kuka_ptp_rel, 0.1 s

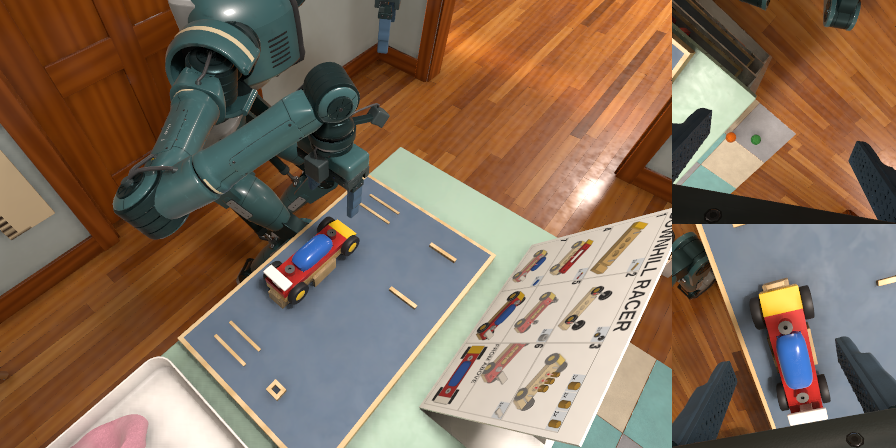R joints 79 88 -50 117 -77 115 -26, 319 -410 195, 0 0 -100, 85 -53 0, 80. L joints 110 10 -72 94 -68 109 -89, 352 -15 272, 0 0 -100, 0 100 0, 110. Torso joints 269. Base. Camera 419 -870 758, -12 58 -81, 98 20 0

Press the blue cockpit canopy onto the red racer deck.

R: PTP_REL {A1 9.66, A2 -0.75, A3 -9.43, A4 -0.35, A5 0.56, A6 -0.01, A7 0.70}
L: PTP_REL {A1 0.02, A2 0.01, A3 0.01, A4 -0.15, A5 0.02, A6 0.05, A7 -0.13}
